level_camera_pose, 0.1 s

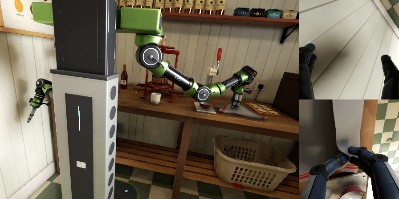R 613 294 999, -10 98 -15, -17 -17 -97, 0, tips 0 -8 145, 12 6 145, -12 7 145. L -803 485 1018, -58 79 21, 33 46 -82, 126, tips 0 75 145, 12 -74 147, -12 -74 147. Camera 1263, 3 29 96, 100 -10 0
R653574500490598485483483403000t500500500i500500500m500500500 L299621505442579521533546418126t500500500i500500500m500500500

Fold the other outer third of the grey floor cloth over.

R656568506480596483485480403000t500502499i500498499m500497499 L299621504
